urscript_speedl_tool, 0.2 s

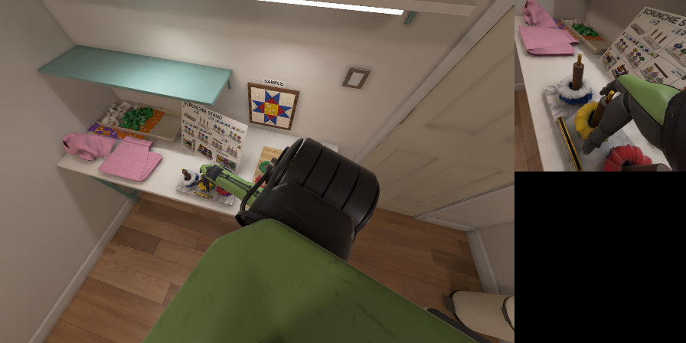R -273 803 409, -27 96 -11, -38 0 92, 96, tips 15 -12 123, 24 106 124, 7 106 125, -10 40 66. Base. Head -58 60. Camera 1640, 0 87 50, 100 0 0

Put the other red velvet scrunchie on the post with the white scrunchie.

speedl(in_tool([0.006, 0.000, -0.023, 0.00, 0.00, 0.00]), a=5)
rq_move(0)
set_thumb([0.000, 0.000, 0.000])
set_index([0.000, 0.000, 0.000])
set_middle([0.000, 0.000, 0.000])
set_ring([0.000, 0.000, 0.000])
set_base([0.000, 0.000, 0.00])
set_head([0.00, 0.00])
